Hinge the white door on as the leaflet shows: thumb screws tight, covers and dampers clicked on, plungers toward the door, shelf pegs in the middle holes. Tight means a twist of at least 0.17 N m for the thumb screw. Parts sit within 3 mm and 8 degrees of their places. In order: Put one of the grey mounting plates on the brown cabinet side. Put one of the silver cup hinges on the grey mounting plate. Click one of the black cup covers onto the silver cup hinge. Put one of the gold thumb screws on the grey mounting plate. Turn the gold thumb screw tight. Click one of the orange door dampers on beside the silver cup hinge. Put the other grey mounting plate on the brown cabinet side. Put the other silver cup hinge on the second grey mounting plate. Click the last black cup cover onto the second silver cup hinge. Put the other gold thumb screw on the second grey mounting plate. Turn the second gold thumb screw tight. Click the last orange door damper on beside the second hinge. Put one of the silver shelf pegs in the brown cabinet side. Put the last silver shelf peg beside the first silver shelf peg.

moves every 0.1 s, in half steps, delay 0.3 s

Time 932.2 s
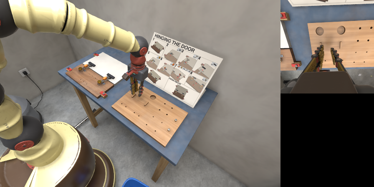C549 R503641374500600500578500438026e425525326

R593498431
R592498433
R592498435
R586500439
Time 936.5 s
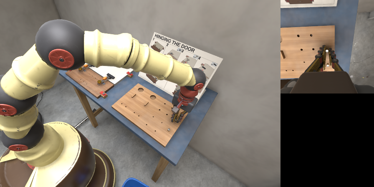C549 R552651340501600499578499438009e459541321

R498476499
R498482499
hold
hold
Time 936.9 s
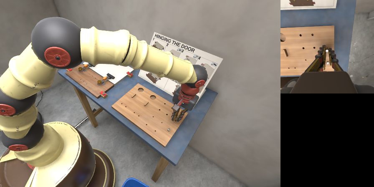C549 R552647340501600499578499438009e457540320

hold
R493484502
R487472507
R471466518
R455472530
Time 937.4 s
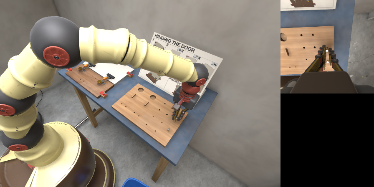C549 R552646339501600499578499438009e457540320

R434478544
R418484554
R406490559
R401496561
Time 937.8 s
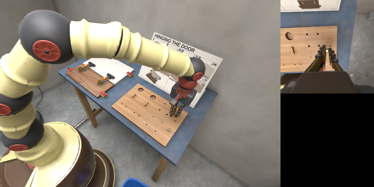C549 R547641343502600499578498438009e452536321

R399498562
R398498564
R398496564
R399496562
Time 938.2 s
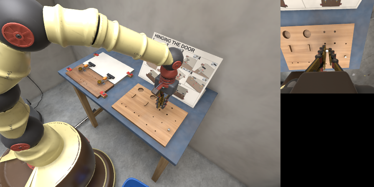C549 R530639354502600499578498438009e439530323

R401496563
R400496565
R400496565
R400498565
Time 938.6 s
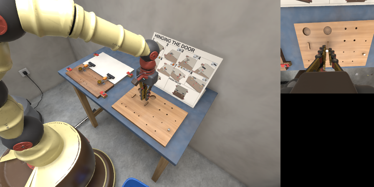C549 R510639367502600499578498438009e426526325

R401498563
R402498564
R401498563
R398498564
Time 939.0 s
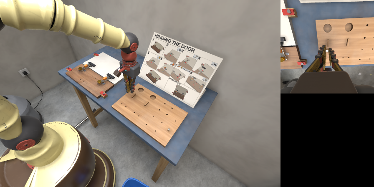C549 R490640380502600499578497438009e416523325

R396498564
R398496564
R400496565
R402496566
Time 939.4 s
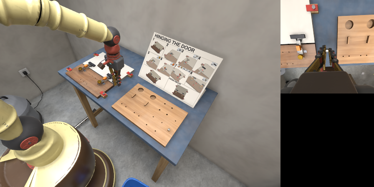C549 R469640394502600499578497438009e409522326

R402498566
R402500564
R408504559
R418508554
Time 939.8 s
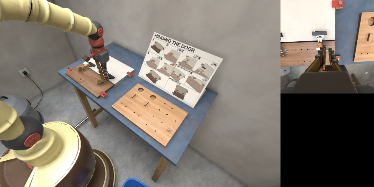C549 R449639407503600499578497438009e404522328

R435520540
R454530527
R475532513
R490526505
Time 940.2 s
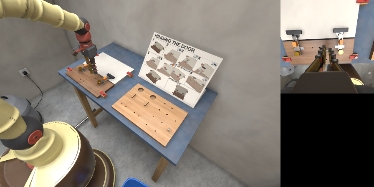C549 R430641419502600499578497438009e401523334

R500514500
hold
hold
hold
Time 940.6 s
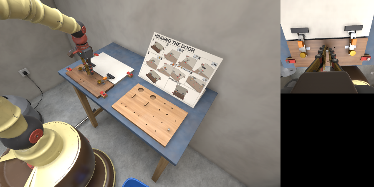C549 R423647423501600499578498438009e401525338

hold
hold
R501498496
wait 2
R501496496
hold
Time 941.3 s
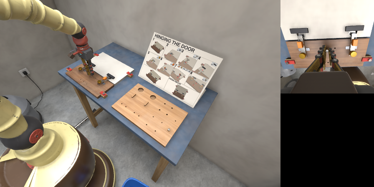C549 R424648423501600499578499438009e401525339

hold
R501496498
R503498499
hold
R503500499
R501500498
R501502498
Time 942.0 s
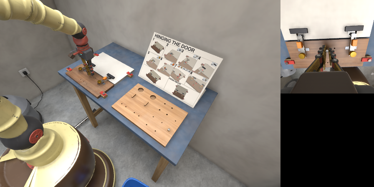C549 R424648423501600499578498438009e401525339

R499504497
R501504498
R501504496
R501504496
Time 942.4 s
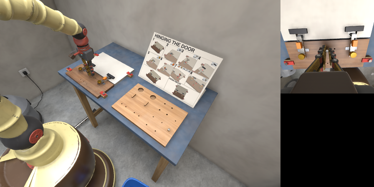C549 R424649424501600499578499438009e401525339

R501506496
R501506496
R501506496
R499508496
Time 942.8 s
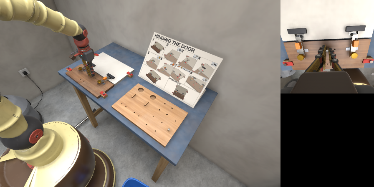C549 R424651423501600499578499438009e402526340

hold
R501498498
hold
hold
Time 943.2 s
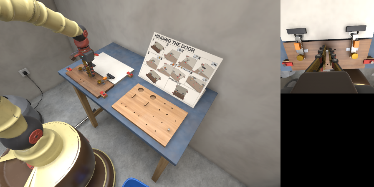C549 R424651423501600500578499438009e402526340

hold
hold
hold
R501498496500500500514
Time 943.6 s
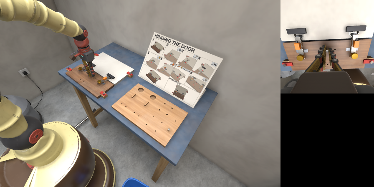C549 R424651423501600499578499438009e402526341

R501498496500500500513
hold
hold
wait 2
R499490497
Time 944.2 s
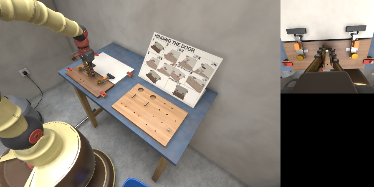C549 R424651423501600499578499438015e402526340

R499478497
R504464495501500498504
R515454486
R530452470500500500500
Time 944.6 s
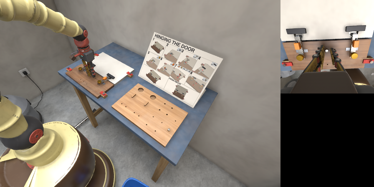C549 R424651423501600499578498438022e402526340

R553462452
R572478437
R585490428
R591496424
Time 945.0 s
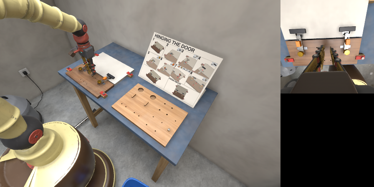C549 R428642420502600500578498438022e401524335

R592498420
R592498420
R592496420
R592496420
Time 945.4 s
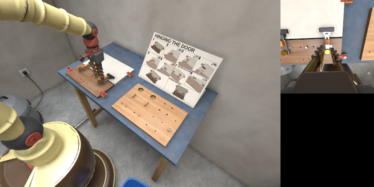C549 R446641406501600500578499438026e403522327

R594498421
R594498421
R594498421
R594498422
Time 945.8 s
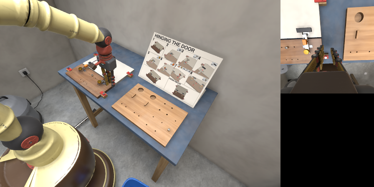C549 R464640390501600500578500438026e405521322

R592500422
R592500422
R592498422
R592498420
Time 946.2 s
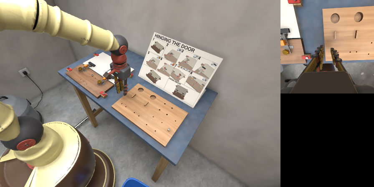C549 R483641375501600500578500438026e410522321

R592496420
R592498420
R592498422
R594498422
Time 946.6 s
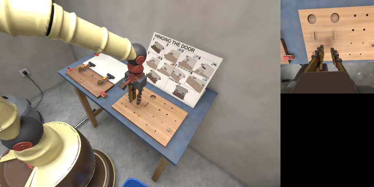C549 R501641359501600500578500438026e418523320

R592496422
R589498423
R583500430
R574502437
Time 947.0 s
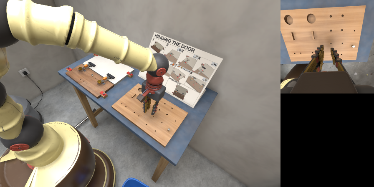C549 R520640344501600500578500438026e429526318

R560508450
R544516461
R524520476
R510516488
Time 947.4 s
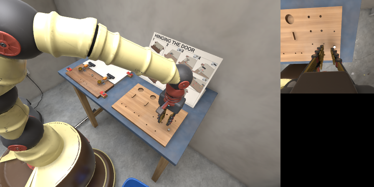C549 R536641330501600500578499438026e441530315

R501508496
hold
hold
hold
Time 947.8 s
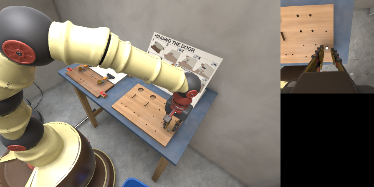C549 R541645326501600499578499438026e447533314

hold
R496496501
R495496503
R495496503
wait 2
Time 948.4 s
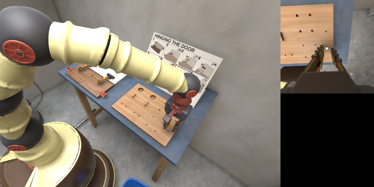C549 R541645326502600499578498438026e447534314

R498506499
R498514499
R499522497
R501520498
R498516499
